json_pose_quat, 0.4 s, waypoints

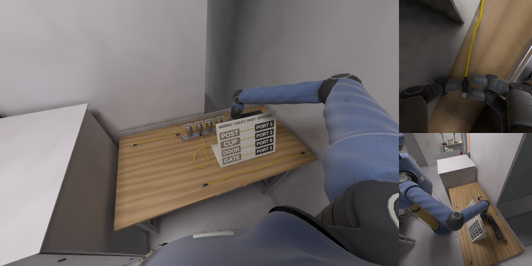R 766 -451 2, 0 -1 -100, 92 40 0, 17, tips 0 -20 158, 15 19 160, -15 19 160. Base. Head -15 48. Camera 133 -29 850, 64 -17 -75, -26 -97 0
{"arm": {"position": [0.766, -0.451, 0.002], "rotation": [0.004, 0.546, 0.837, -0.005], "gripper": 0.017, "thumb": [0.000, -0.020, 0.158], "index": [0.015, 0.019, 0.160], "middle": [-0.015, 0.019, 0.160]}, "base": [0.000, 0.000, 0.000], "head": [-0.262, 0.839]}

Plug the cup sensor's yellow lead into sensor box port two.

{"arm": {"position": [0.766, -0.452, 0.000], "gripper": 0.006, "thumb": [0.000, -0.016, 0.158], "index": [0.015, 0.013, 0.159], "middle": [-0.015, 0.012, 0.160]}}
